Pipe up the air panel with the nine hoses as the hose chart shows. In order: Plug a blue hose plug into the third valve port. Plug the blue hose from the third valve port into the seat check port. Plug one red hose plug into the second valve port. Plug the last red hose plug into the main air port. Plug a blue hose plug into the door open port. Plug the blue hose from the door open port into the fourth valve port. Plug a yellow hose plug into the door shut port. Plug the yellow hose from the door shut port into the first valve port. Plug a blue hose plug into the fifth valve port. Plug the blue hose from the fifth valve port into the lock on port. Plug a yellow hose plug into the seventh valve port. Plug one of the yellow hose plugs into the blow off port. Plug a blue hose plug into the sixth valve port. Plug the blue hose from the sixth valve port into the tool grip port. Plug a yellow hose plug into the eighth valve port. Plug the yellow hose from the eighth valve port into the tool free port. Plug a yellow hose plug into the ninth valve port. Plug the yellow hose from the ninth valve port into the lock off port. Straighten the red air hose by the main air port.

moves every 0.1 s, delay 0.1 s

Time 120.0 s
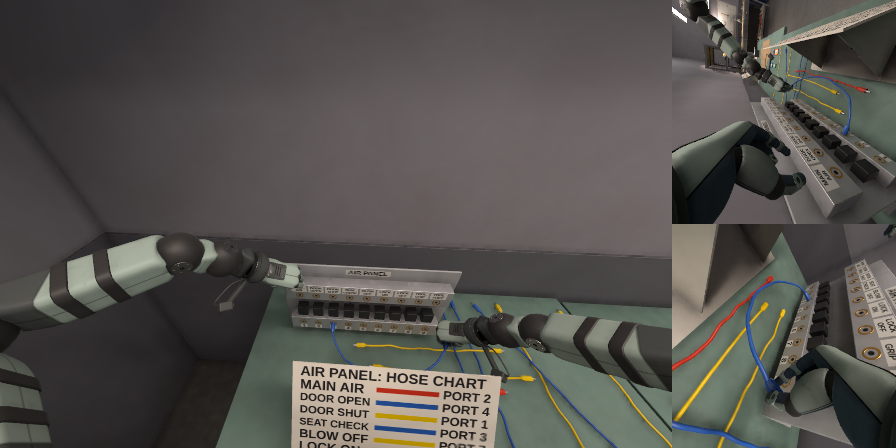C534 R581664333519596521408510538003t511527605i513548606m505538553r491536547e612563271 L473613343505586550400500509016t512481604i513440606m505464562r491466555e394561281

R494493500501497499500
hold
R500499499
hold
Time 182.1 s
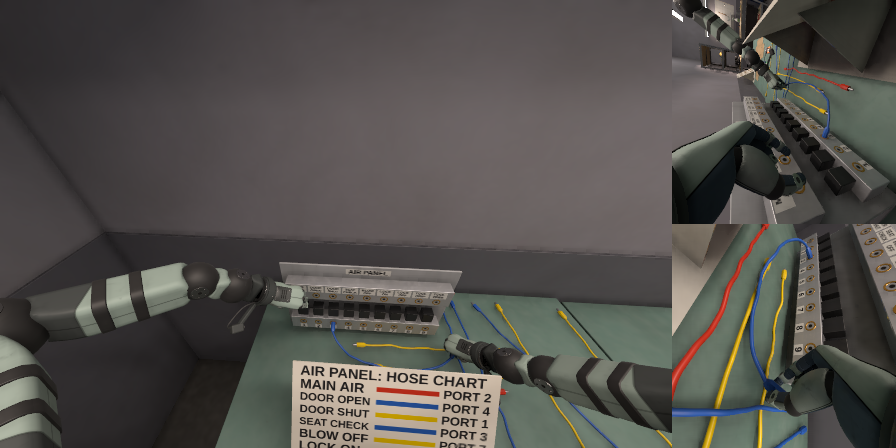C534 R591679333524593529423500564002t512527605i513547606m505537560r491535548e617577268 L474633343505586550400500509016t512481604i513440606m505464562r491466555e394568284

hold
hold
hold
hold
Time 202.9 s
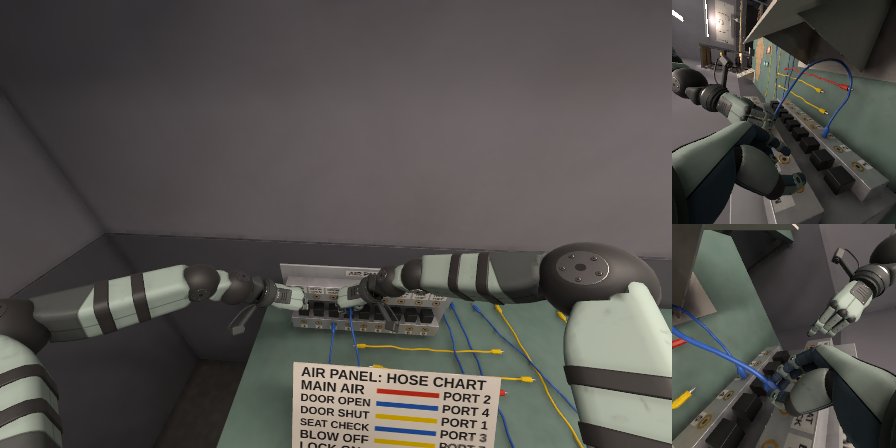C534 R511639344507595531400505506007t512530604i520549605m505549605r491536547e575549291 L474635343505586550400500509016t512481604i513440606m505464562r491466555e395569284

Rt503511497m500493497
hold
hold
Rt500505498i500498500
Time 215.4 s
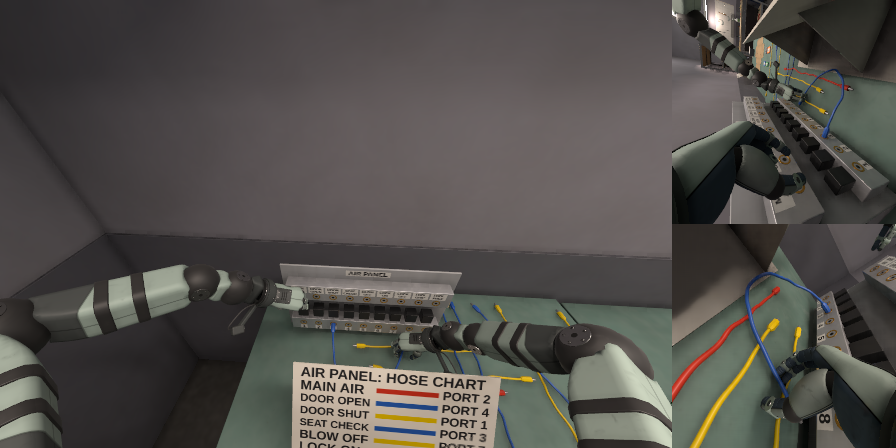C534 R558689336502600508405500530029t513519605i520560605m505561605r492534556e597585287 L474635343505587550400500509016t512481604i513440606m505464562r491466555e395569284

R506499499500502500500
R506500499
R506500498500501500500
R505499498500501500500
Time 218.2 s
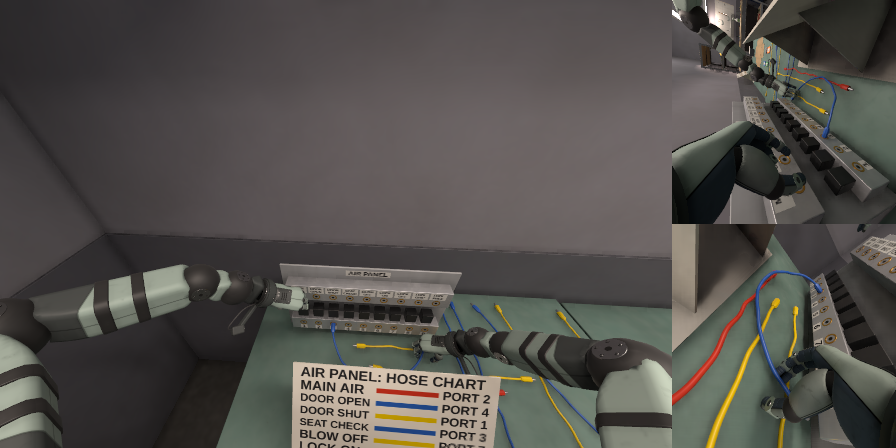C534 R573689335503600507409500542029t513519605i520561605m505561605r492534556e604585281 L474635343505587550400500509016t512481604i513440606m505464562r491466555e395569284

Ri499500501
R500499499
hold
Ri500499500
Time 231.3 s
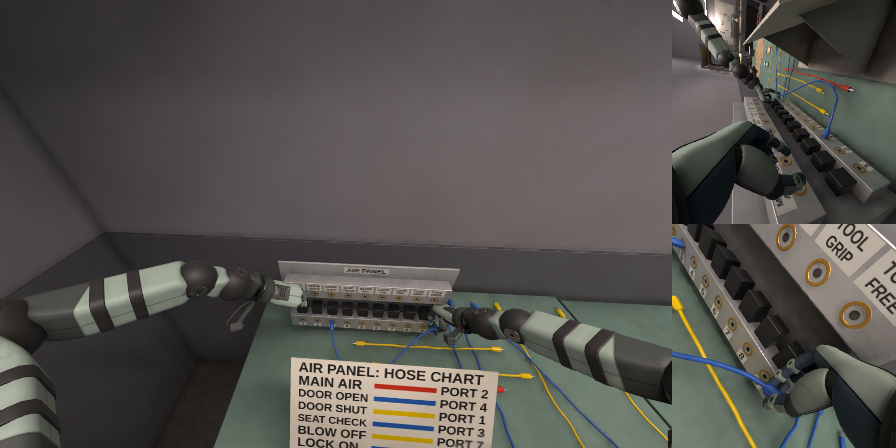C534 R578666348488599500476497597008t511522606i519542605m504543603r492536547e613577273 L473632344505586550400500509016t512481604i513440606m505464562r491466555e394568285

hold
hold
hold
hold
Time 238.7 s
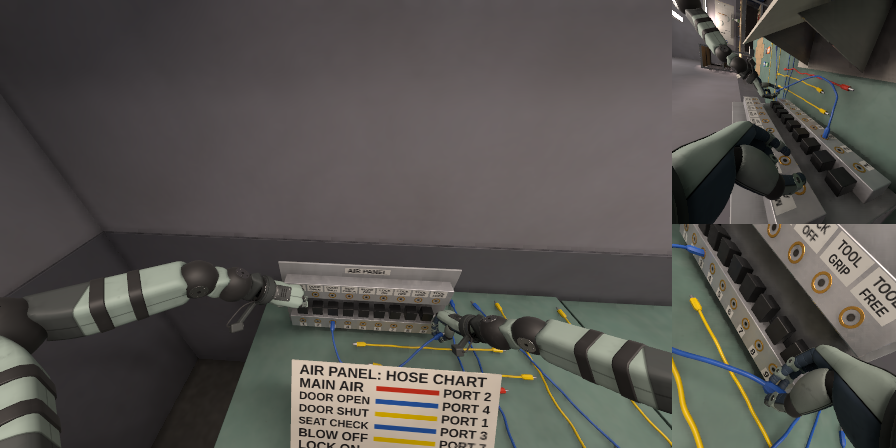C534 R578664340488599499473498596009t511524605i521545605m506547604r492536547e618574266 L474632343505587550400500509016t512481604i513440606m505464562r491466555e394568284

R499497495502496498500
R498497494502495498500
R497497494502495497500
R497497494502495497500
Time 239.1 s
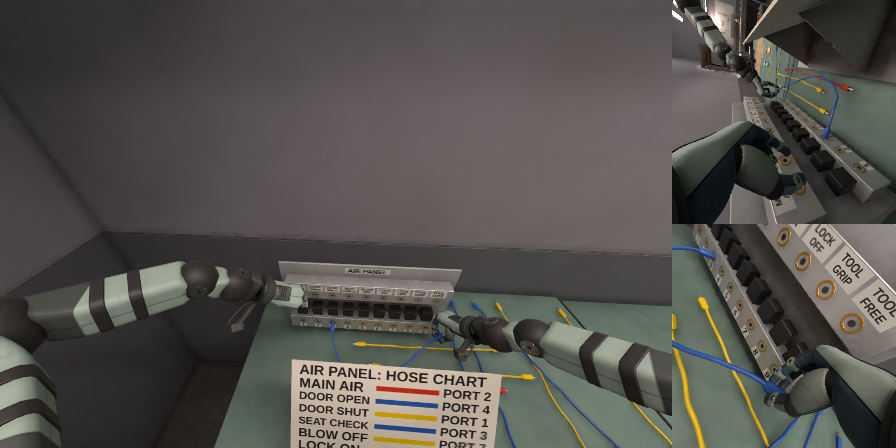C534 R577663338492600501467496594009t512524605i521545605m505547604r492536547e618573265 L474632343505586550400500509016t512481604i513440606m505464562r491466555e394568284

R497497494502495497500
R497497494503495497500
R497497495503495497500t504514496
R496497495502495497500
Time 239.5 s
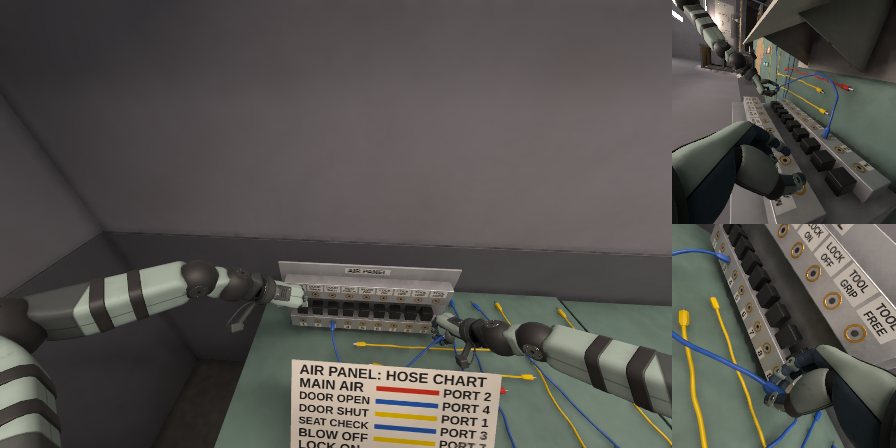C534 R576662336496600505460494591009t512524605i521545605m505547604r492536547e619573263 L474632343505587550400500509016t512481604i513440606m505464562r491466555e394568284

R496496496502495497500e501501499
R496496497502494497500
R497496497502494498500
R497496498502495499500
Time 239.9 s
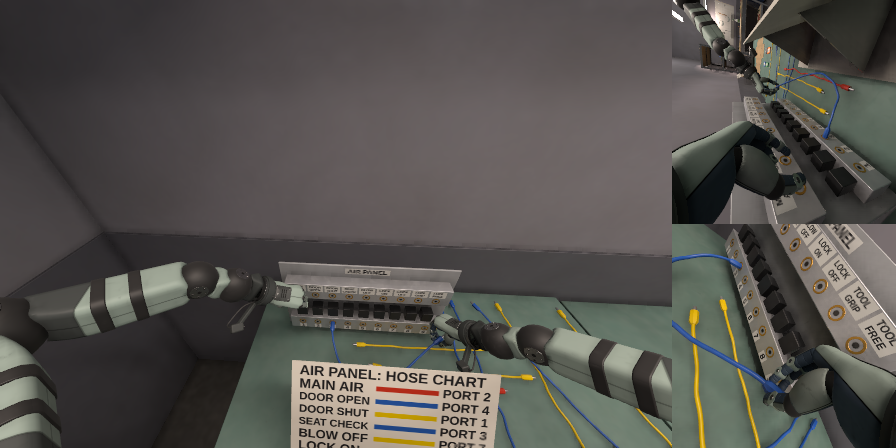C534 R575662335499600507453494588009t513524605i521545605m505547604r492536547e620573263 L474633343505586550400500509016t512481604i513440606m505464562r491466555e394568284

R498496499502495499500t502514496
R497496499502494500500
R496495499502494500500
R496495499502494501500
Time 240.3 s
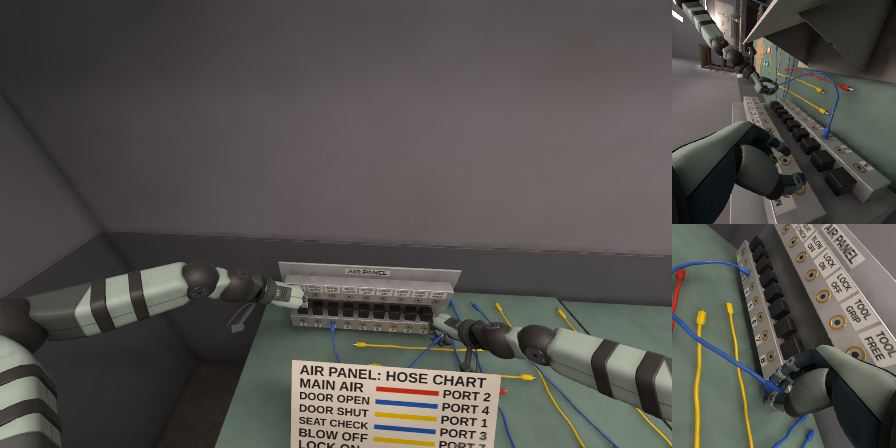C534 R574661335500600510446492584009t513524605i521545605m505546604r492536547e620573262 L474633343505587550400500509016t512481604i513440606m505464562r491466555e394568284

R496495499502494501500
R496495499502494500500
R495494500502494500500
R495494500502494501500
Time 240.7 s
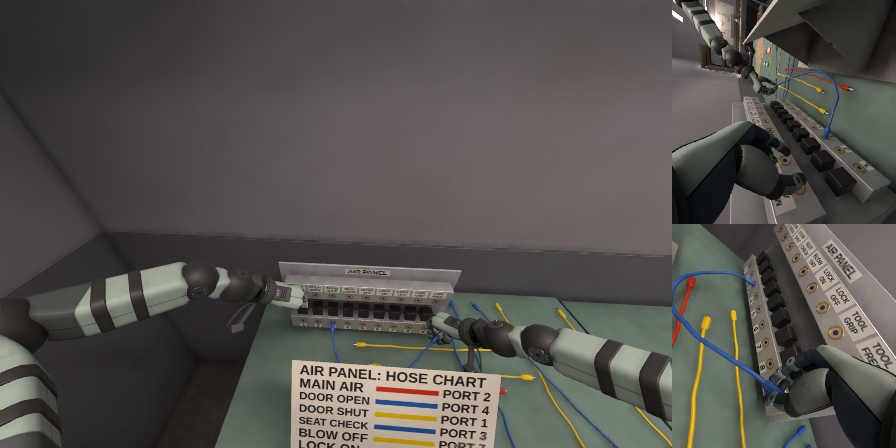C534 R572659335498599513439489578009t513524605i521545605m505546604r492536547e620572261 L474633343505586550400500509016t512481604i513440606m505464562r491466555e394568284

R494494500502494501500
R494494499502494500500t501514497m499494497
R494494499502494500500
R494494499502494501500
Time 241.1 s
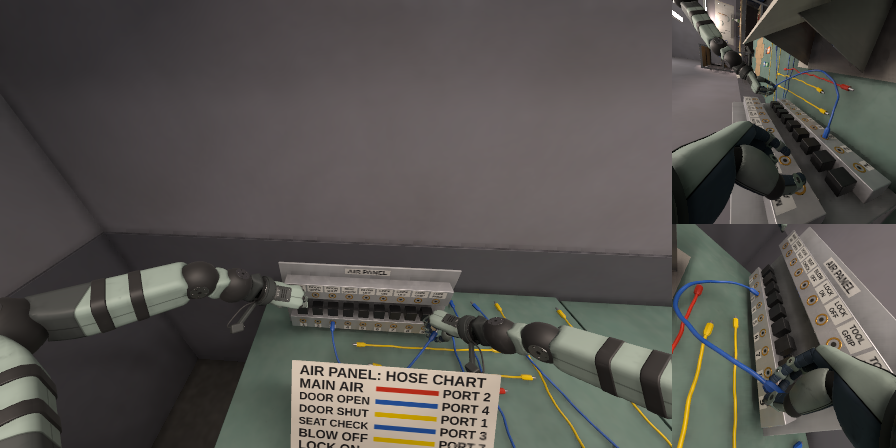C534 R570657335496599515432486572009t513524605i521545605m505546604r492536547e620572262 L474633343505586550400500509016t512481604i513440606m505464562r491466555e394568284

R493494499502494501500
R493493500502494500500
R492493500501494500500
R492493500501494500500
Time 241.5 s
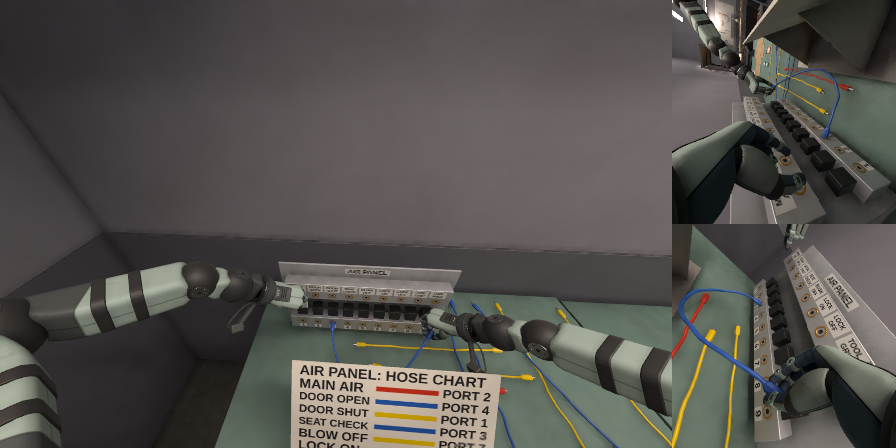C534 R567654335494598517426484565009t513524606i521545605m504546603r492536547e620571262 L474633343505586550400500509016t512481604i513440606m505464562r491466555e394568284

R492494499502493501500
R493494499502494501500
R495496499
R498498499
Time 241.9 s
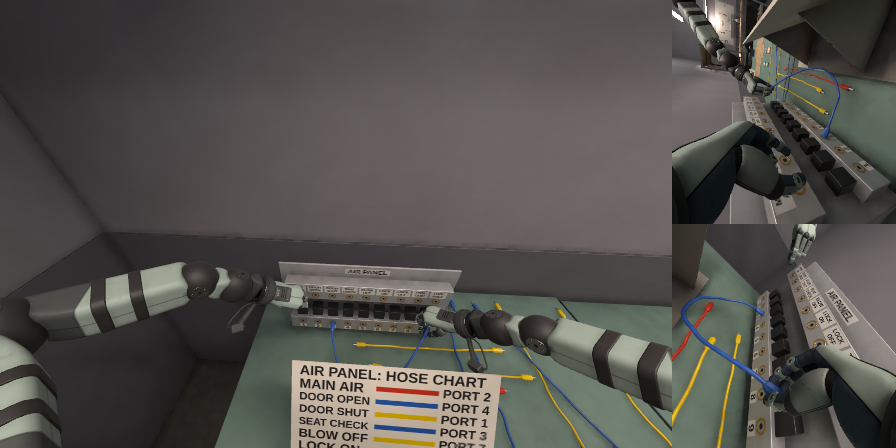C534 R564652336492598519420482558009t513524606i521545605m504546603r492536547e619570263 L474633343505587550400500509016t512481604i513440606m505464562r491466555e394568284

hold
hold
hold
R496497499501497500500e497496506 Le502495503
R493495500502494500500
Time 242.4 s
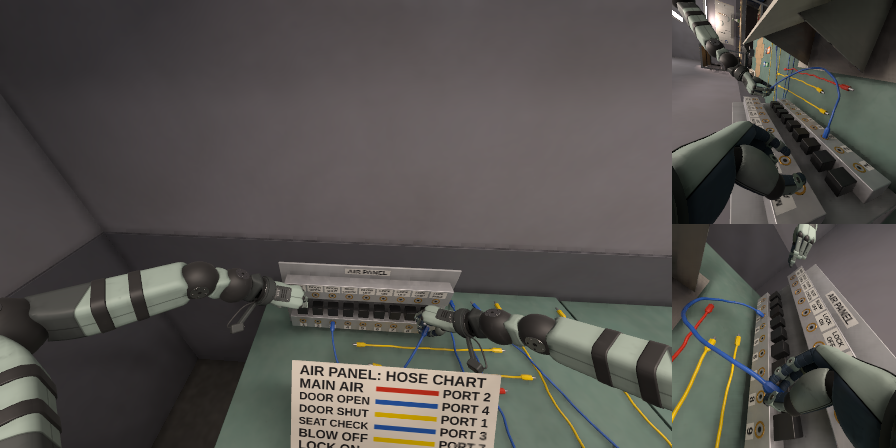C534 R564652336492598519420482557009t513524606i521545605m504546603r492536547e619570263 L474633343505586550400500509016t512481604i513440606m505464562r491466555e394568284

R491494500502494500500
R491496499502494501500
R491494500502494501500
R491494500502494500500
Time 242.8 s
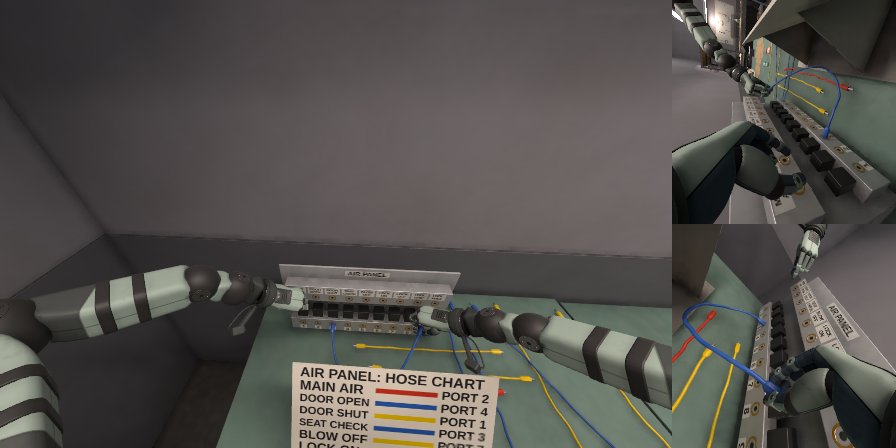C534 R560652336489597521415480549009t513524606i521545605m504546603r492536547e618570265 L474635343505587550400500509016t512481604i513440606m505464562r491466555e395569284

R490493500502495500500
R489494500501495500500
R488494500501496500500
R487494500501497500500
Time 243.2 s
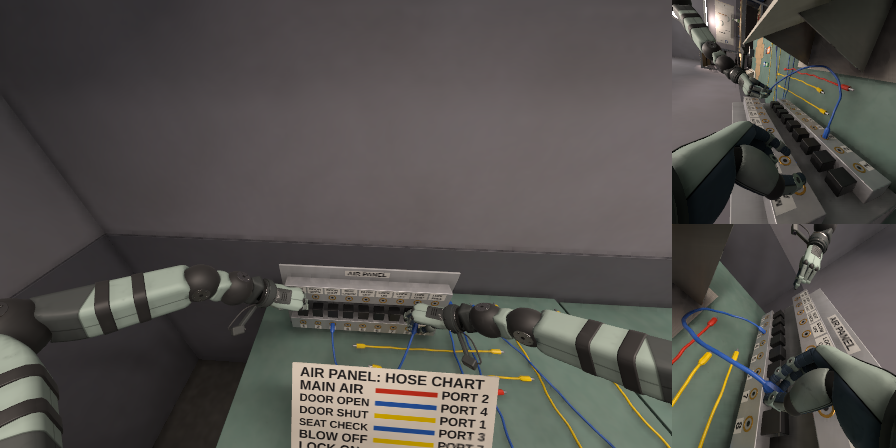C534 R555649337487597522412479542009t512524606i521545605m504546603r492536547e616569268 L474635343505587550400500509016t512481604i513440606m505464562r491466555e395569284

R486494501501497500500
R484494501501496500500
R483494501501496499500
R483494501502496499500
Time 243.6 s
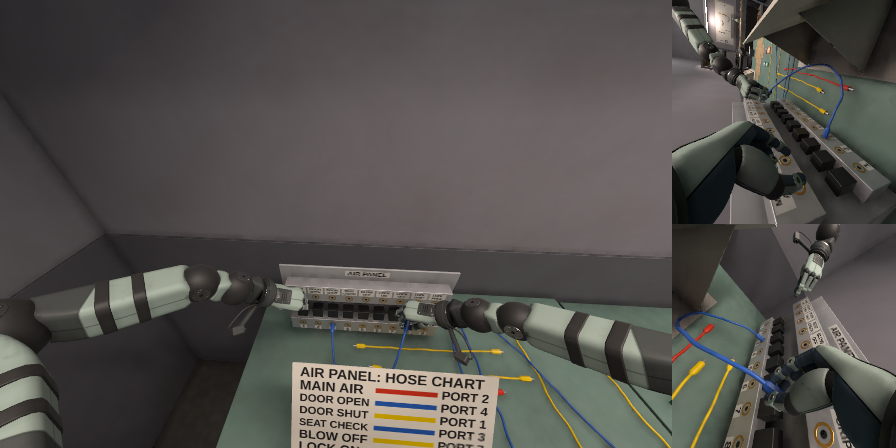C534 R548647337487596523409479537009t512524606i521545605m504546603r492536547e613567271 L474635343505586550400500509016t512481604i513440606m505464562r491466555e395569284

R482494501502497500500t500514496i497492497
R482494500501497500500
R481494500501497500500
R480494501501496500500
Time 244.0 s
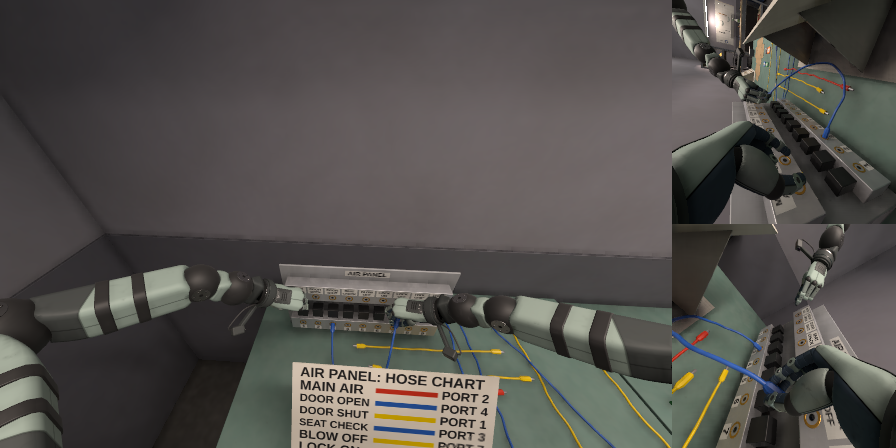C534 R542645338486596524408479532009t511524606i520545605m504546603r492536547e611566274 L474635343505586550400500509016t512481604i513440606m505464562r491466555e395569284

R480494502501496500500
R479494502501496499500
R479495501501497499500
R480495501501497500500e489502510
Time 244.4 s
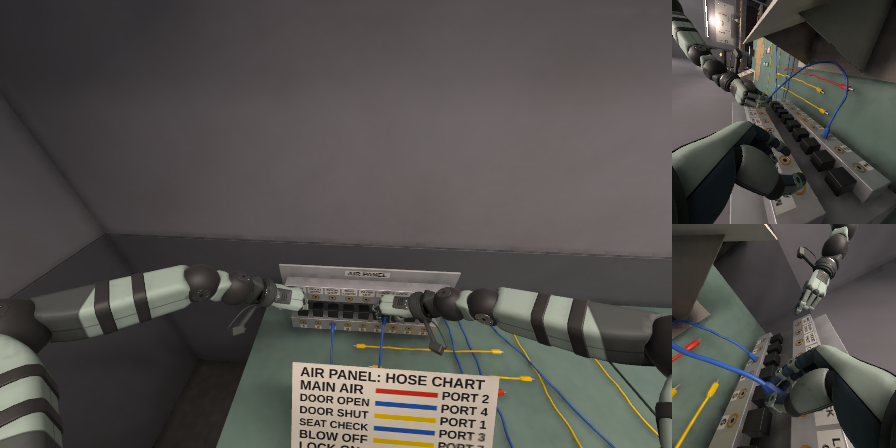C534 R533643339486596525406479527009t511524606i519545605m504546603r492536547e606565278 L474635343505587550400500509016t512481604i513440606m505464562r491466555e395569284

R481496501502497500500
R481496501502496500500
R481496502501496500500
R481497502501497500500
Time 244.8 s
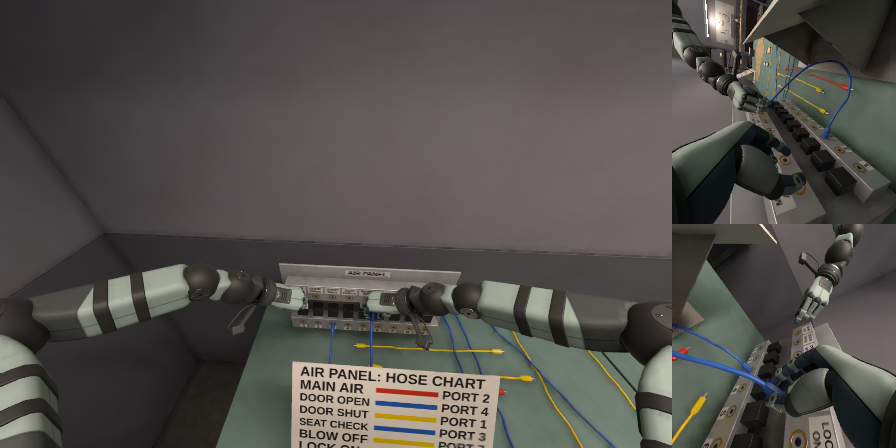C534 R525641340484595526405479521009t511524606i519544605m504546603r492536547e602564282 L474634343505586550400500509016t512481604i513440606m505464562r491466555e395568284

R481497501501497500500
R482497502502498499500
R482497502
R483498503502499500500
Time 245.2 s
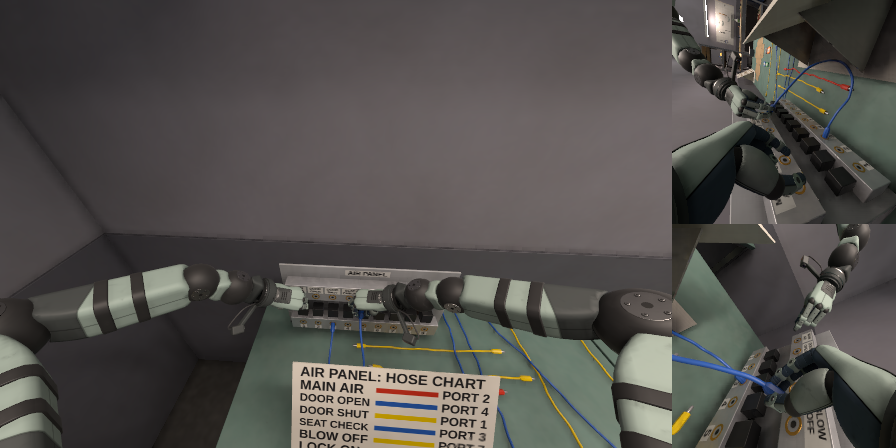C534 R517640341485595527404479518009t511524606i519544605m504546603r492536547e596563286 L474634343505586550400500509016t512481604i513440606m505464562r491466555e395568284

R485499503t503515496i499493497
R488499502502499500500
R491499501
R495499500
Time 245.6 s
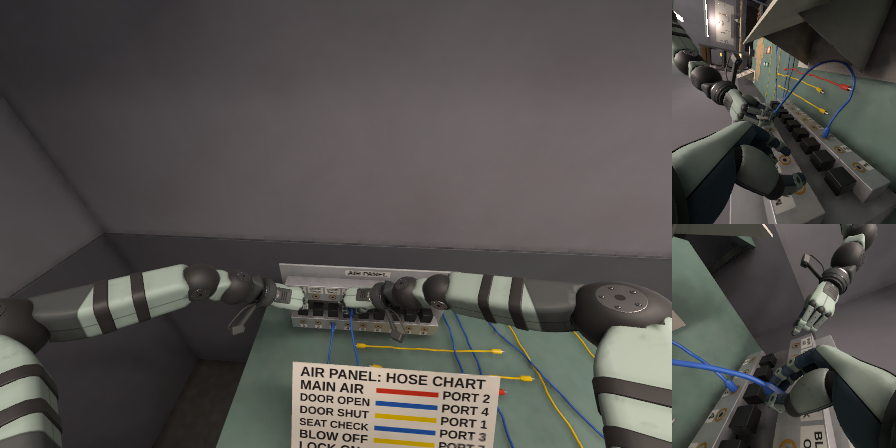C534 R511640343484594529404479516009t511524606i520544605m504546603r492536547e591563289 L474634343505587550400500509016t512481604i513440606m505464562r491466555e395568284

R498499500
R500499499
hold
hold
hold
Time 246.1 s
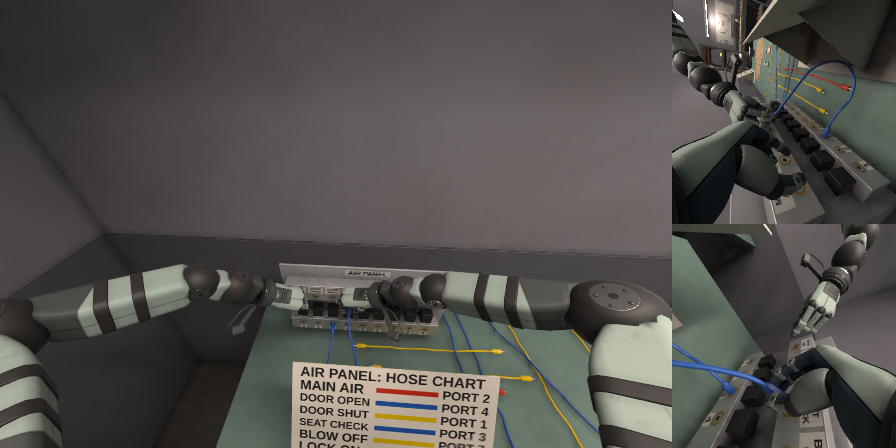C534 R510640343484594529404479516009t511524606i520544605m504546603r492536547e590563290 L474634343505586550400500509016t512481604i513440606m505464562r491466555e395568284

hold
hold
R501500499
hold
hold
R501499498
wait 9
Rt504515496
hold
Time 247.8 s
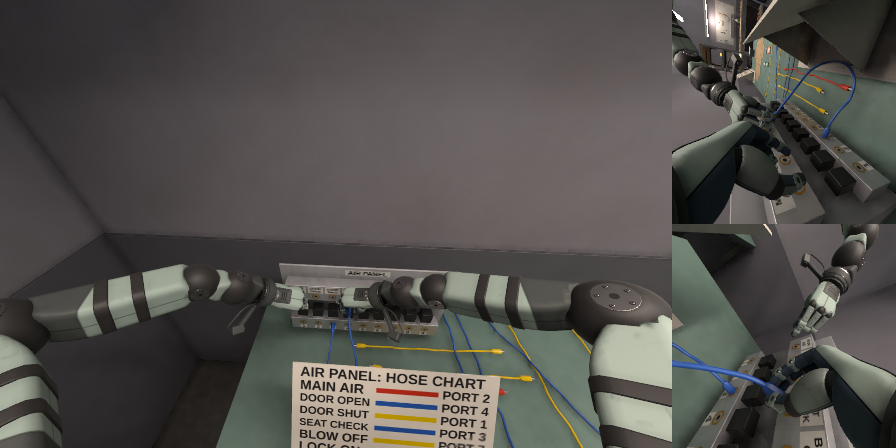C534 R510640343484594529404479516009t511524606i520544605m504546603r492536547e590563289 L474634343505586550400500509016t512481604i513440606m505464562r491466555e395568284

hold
hold
hold
hold
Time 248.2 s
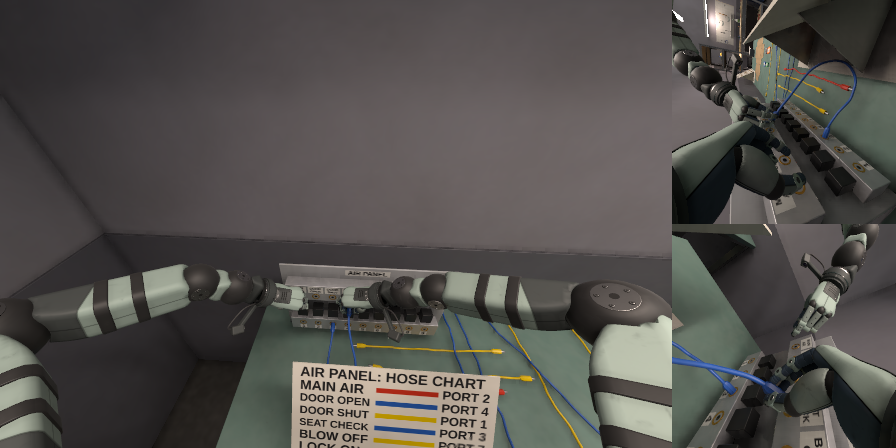C534 R510640343484594529404479516009t512524606i520544605m504546603r492536547e590563289 L474634343505586550400500509016t512481604i513440606m505464562r491466555e395568284

hold
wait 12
Rt501515496
hold
hold
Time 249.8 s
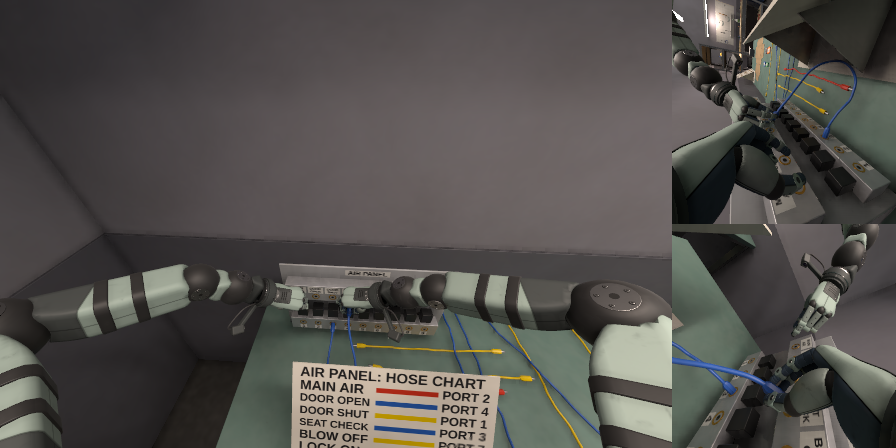C534 R510640343484594529404479516009t512524606i520544605m504546603r492536547e590563289 L474634343505587550400500509016t512481604i513440606m505464562r491466555e395568284

hold
hold
hold
hold
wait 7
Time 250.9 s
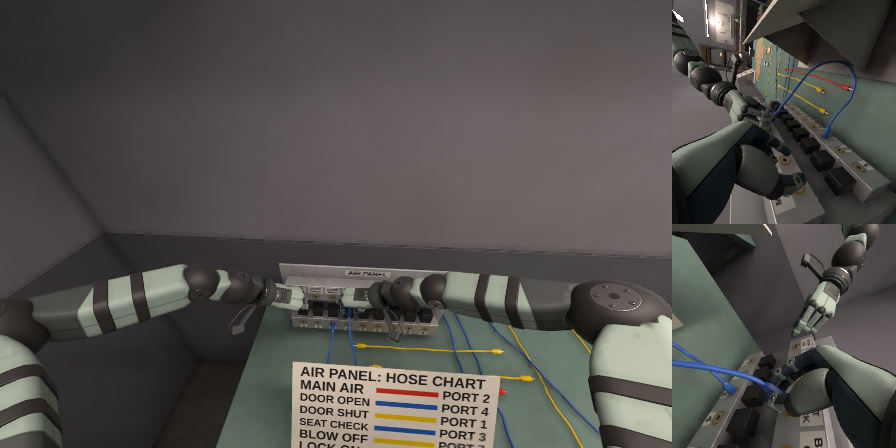C534 R510640343484594529404479516009t511524606i520544605m504546603r492536547e590563289 L474634343505587550400500509016t512481604i513440606m505464562r491466555e395568284

hold
hold
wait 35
Rt503515496
hold
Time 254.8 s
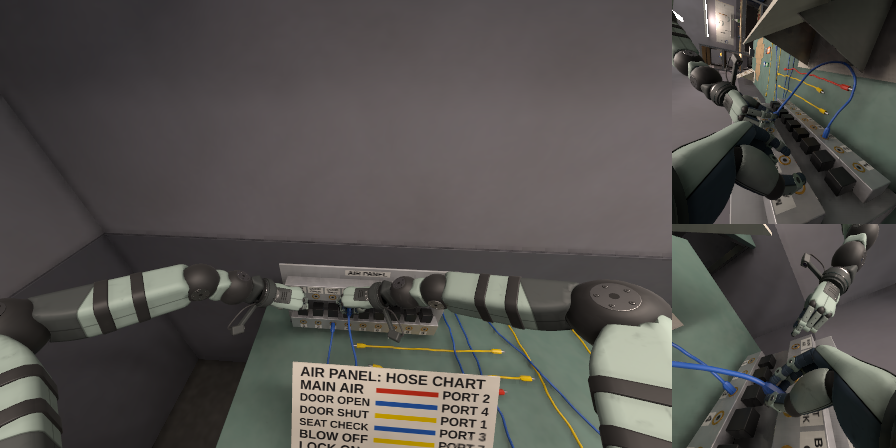C534 R510640343484594529404479516009t511524606i520544605m504546603r492536547e590563289 L474634343505586550400500509016t512481604i513440606m505464562r491466555e395568284

hold
hold
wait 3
R500500500500499500500
hold
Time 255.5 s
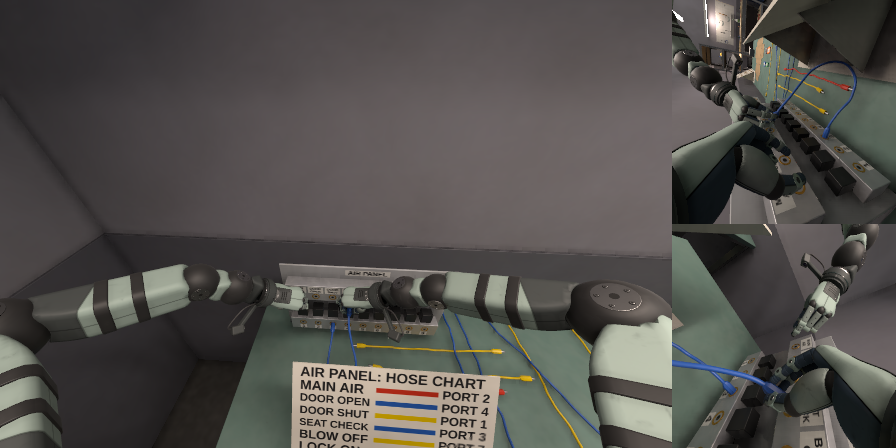C534 R510640343484594529404479516009t512524606i520544605m504546603r492536547e590563289 L474634343505586550400500509016t512481604i513440606m505464562r491466555e395568284

R501501501500499500500
R501502501500498500500
R501502501
R500502501501498500500
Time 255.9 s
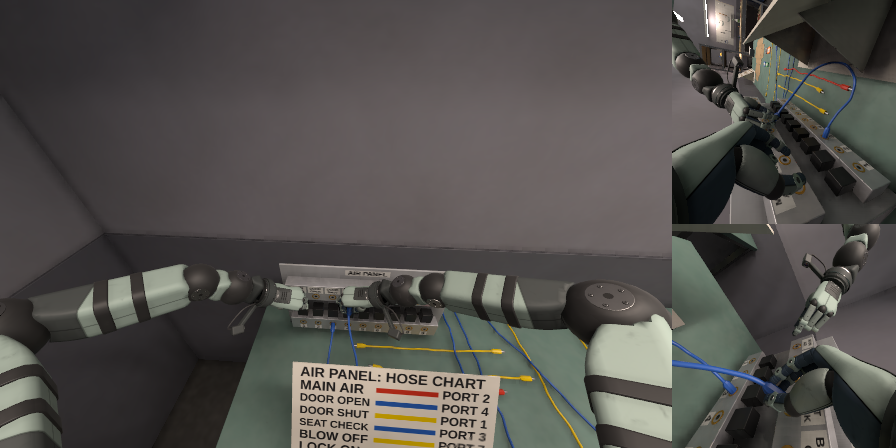C534 R510641344483595528403479513009t512524606i520544605m504546603r492536547e589564290 L474634343505587550400500509016t512481604i513440606m505464562r491466555e395568284

R500501502501498500500
R501501501500498500500
R501501501
R500501501500499500500
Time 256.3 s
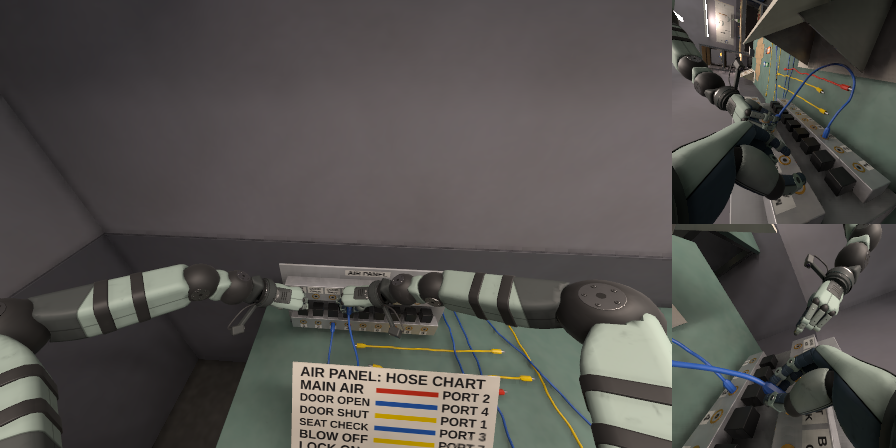C534 R510642345483594528403479511009t512524606i520544605m504546603r492536547e588565291 L474634343505586550400500509016t512481604i513440606m505464562r491466555e395568284

hold
hold
R501499498
hold
hold
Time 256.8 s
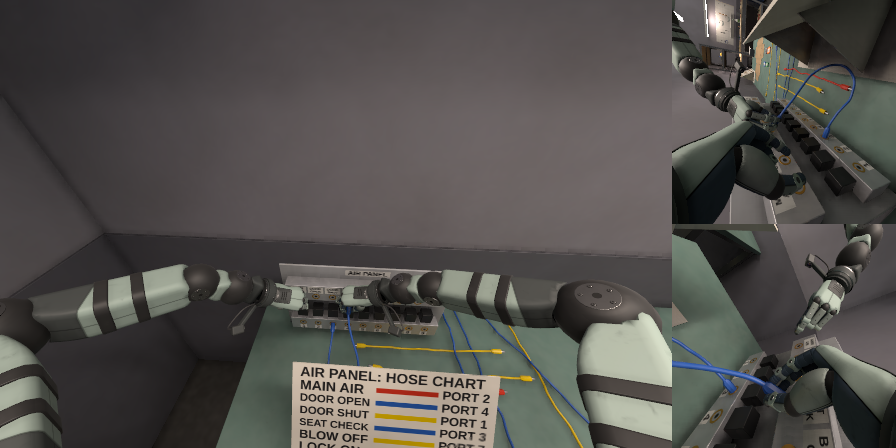C534 R510642345483594528403479510009t512524606i520544605m504546603r492536547e588565291 L474634343505586550400500509016t512481604i513440606m505464562r491466555e395568284

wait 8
R501499500
hold
R501499500
R501499500
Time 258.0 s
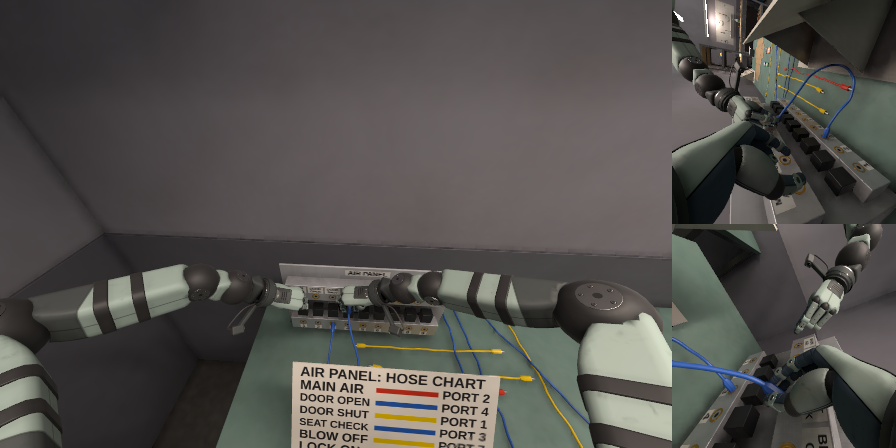C534 R510642346483594528403479510009t512524606i520544605m504546603r492536547e588565291 L474634343505586550400500509016t512481604i513440606m505464562r491466555e395568284

R501499500
R500499500
R500499500
R501499501
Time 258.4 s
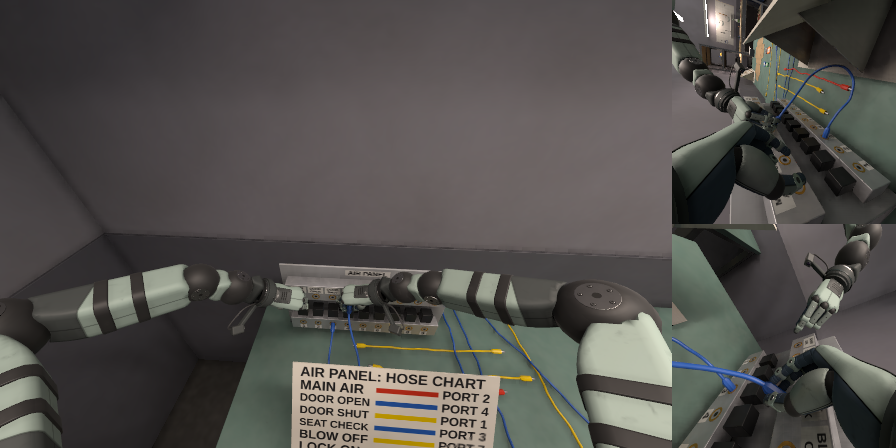C534 R510642346483594528403479510009t512524606i520544605m504546603r492536547e588565291 L474634343505586550400500509016t512481604i513440606m505464562r491466555e395568284

hold
R501499500
R501499500
hold
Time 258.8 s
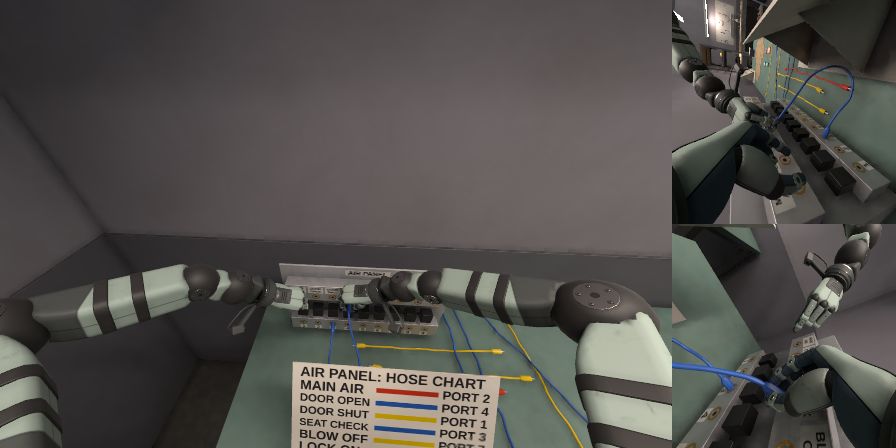C534 R510641347483594528403479510009t512524606i520544605m504546603r492536547e588565291 L474634343505586550400500509016t512481604i513440606m505464562r491466555e395568284

hold
hold
R501498499501500500500
R500497499503501500500
R500497498504501500500
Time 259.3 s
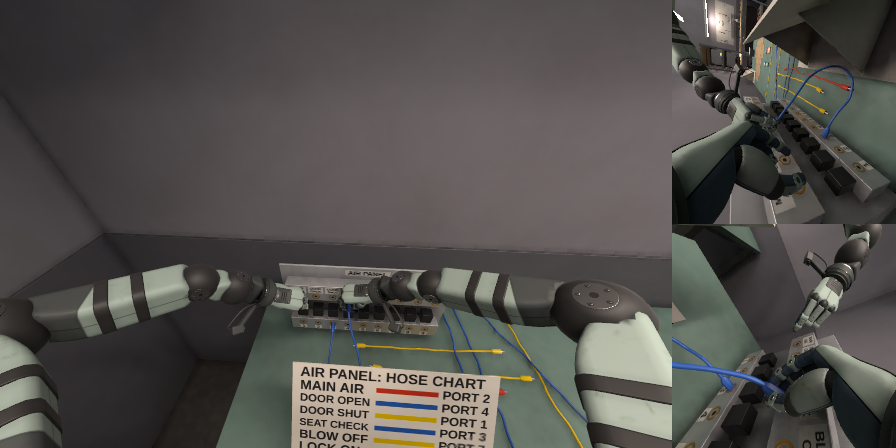C534 R510641347483594529403479510009t512524606i520544605m504546604r492536547e588565291 L474634343505587550400500509016t512481604i513440606m505464562r491466555e395568284

R501497498504501500500
R501496498504500499500e503502499
R500496498504500499500
R500496498504501500500
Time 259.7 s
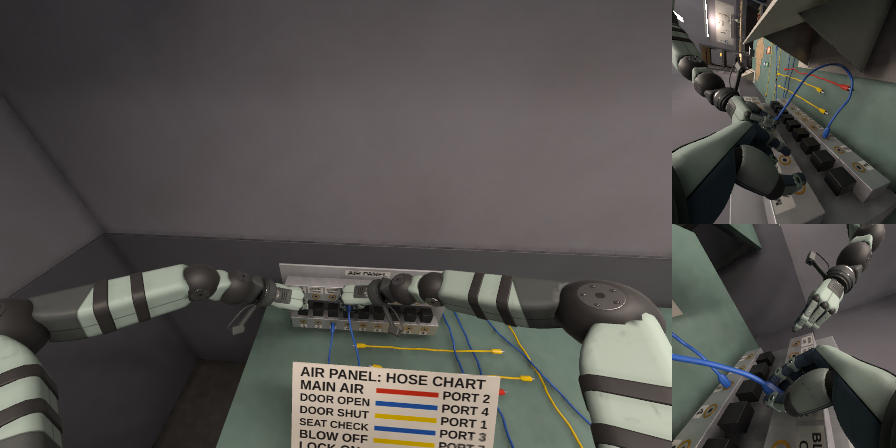C534 R510641347484593533403480510009t512524606i520544605m504547604r492536547e589565290 L474634343505587550400500509016t512481604i513440606m505464562r491466555e395568284

R501497498504501500500
R501497498504500500500t500515496
R500497499504500500500
R500497499504501500500
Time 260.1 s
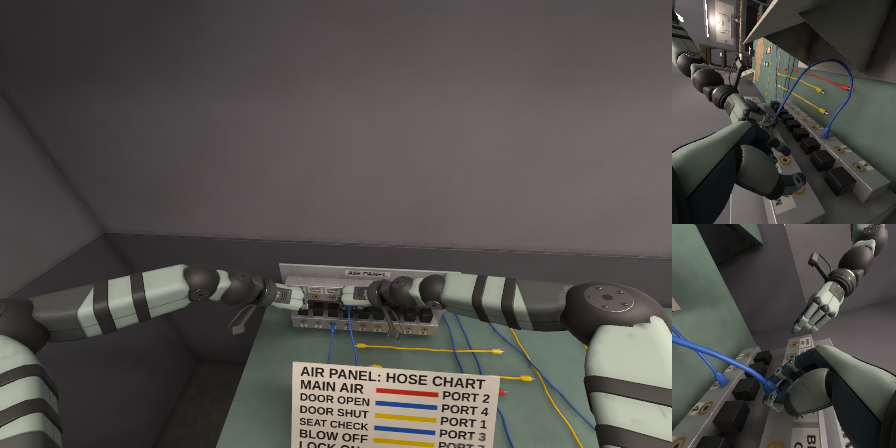C534 R510640347484591538403479509009t513524606i520544605m504546603r492536547e590565290 L474635343505586550400500509016t512481604i513440606m505464562r491466555e395568284

R501497499504501499500m500496499
R500496499504500499500
R500497499504500500500
hold
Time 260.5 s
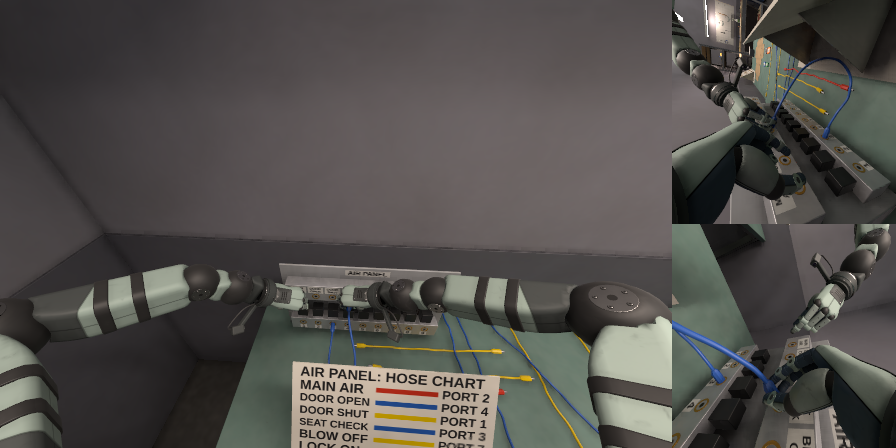C534 R510639347485589543403480509008t513524606i520545605m504544603r492536547e590564290 L474635343505586550400500509016t512481604i513440606m505464562r491466555e395568284

R500499500
hold
hold
Rt498515496m500498498
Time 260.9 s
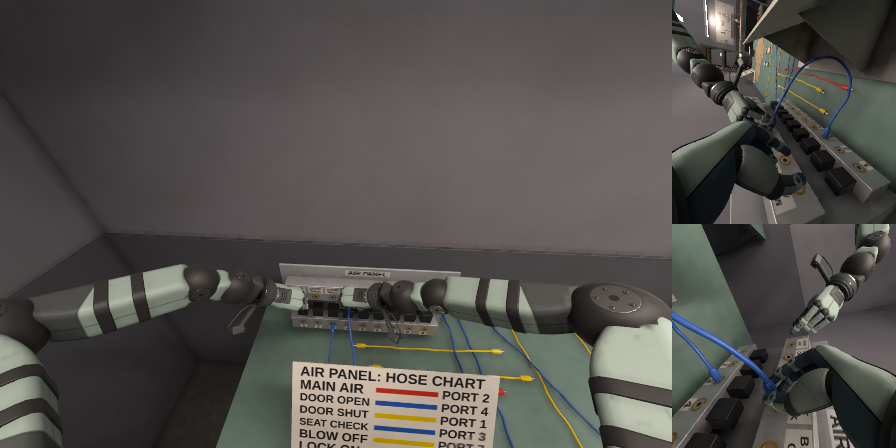C534 R510639347485588545403479509008t513524606i520545605m504544604r492536547e591564289 L474635343505586550400500509016t512481604i513440606m505464562r491466555e395568284

hold
hold
Rt498517495i497491496m500496498
Rt499525492i496487494m500492496
Rt499526490i496486493m500491495
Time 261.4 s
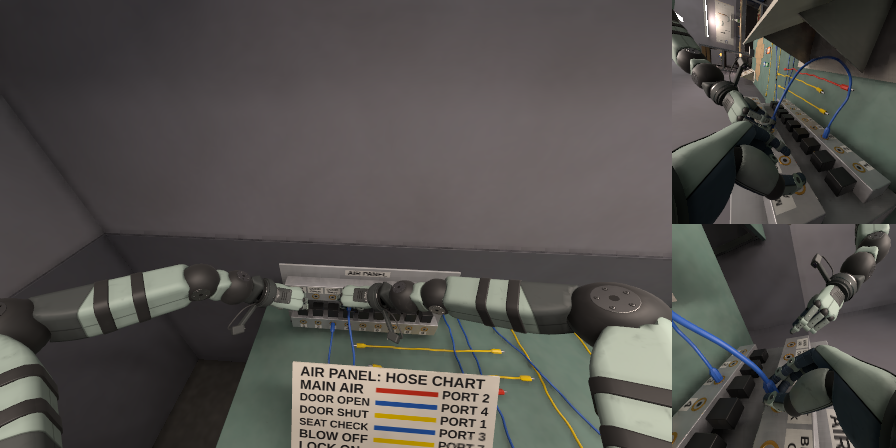C534 R510639347485588545403479509008t513524606i520545605m505544603r492536547e591564289 L474635343505586550400500509016t512481604i513440606m505464562r491466555e395568284

Rt500527490i498485493
hold
R501498502
hold
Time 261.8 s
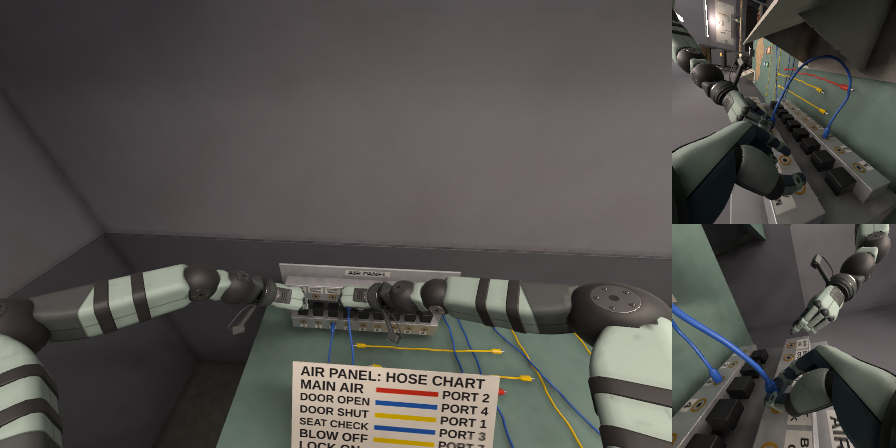C534 R510638347485588545403479509007t511524606i515544605m506544603r492536547e591564290 L474634343505586550400500509016t512481604i513440606m505464562r491466555e395569284

R501498503
hold
R500498502
R500498503
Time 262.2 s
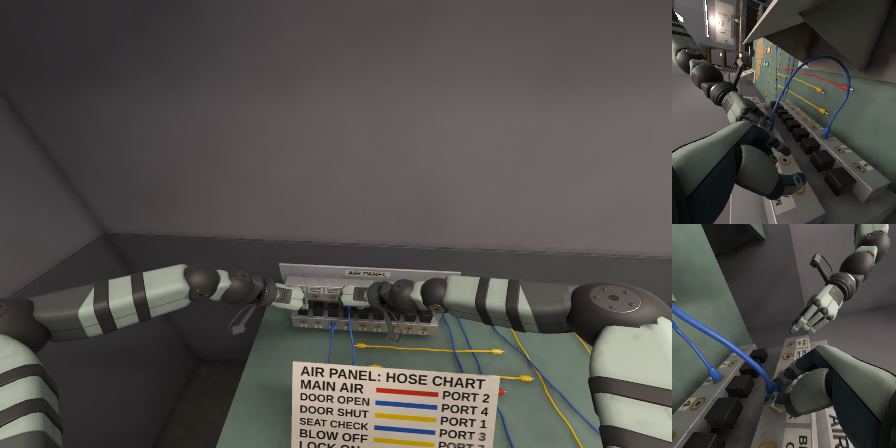C534 R510638347485588545403479509007t511524606i515544605m506544603r492536547e591564290 L474635343505586550400500509016t512481604i513440606m505464562r491466555e395569284

R501499504
R501499504
R501499504
R501499505t500527490i501485493m498490494
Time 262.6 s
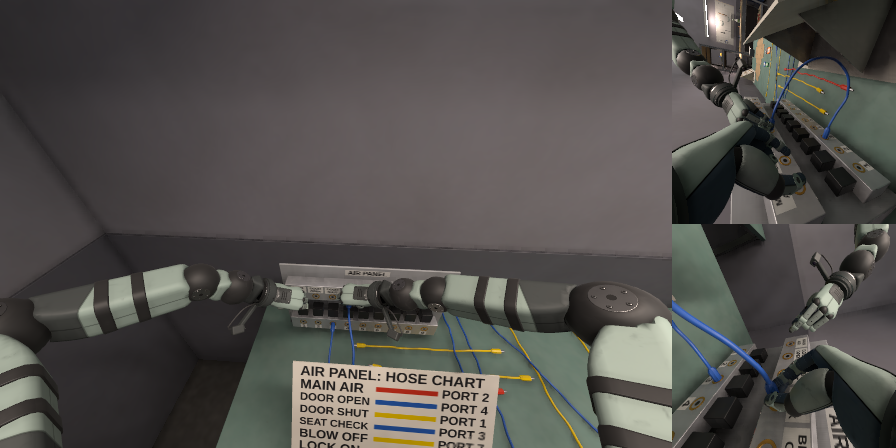C534 R510638348485588545403479508007t511524606i515544605m506544603r492536547e590564290 L474634343505586550400500509016t512481604i513440606m505464562r491466555e395569285

R501499506
R501499506
R501499506i498488495
R501499506t498527490i497489495
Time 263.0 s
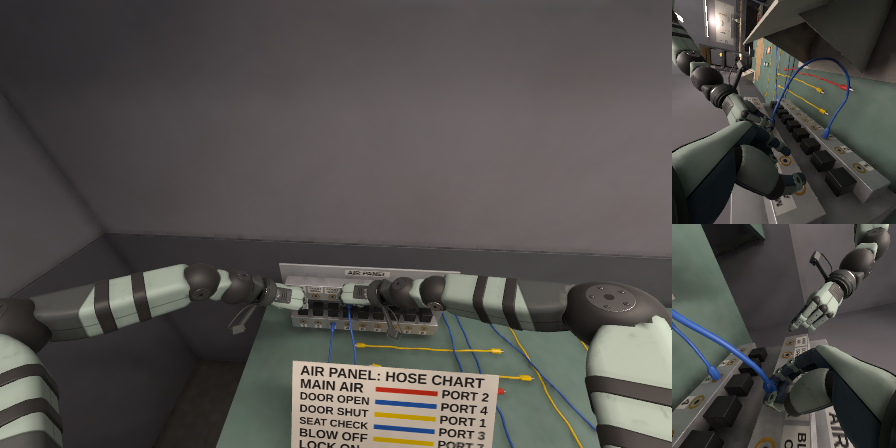C534 R510638349485588545403479508007t513524606i520544605m506544603r492536547e590565291 L474634344505586550400500509016t512481604i513440606m505464562r491466555e395569285

R500499507
hold
hold
hold
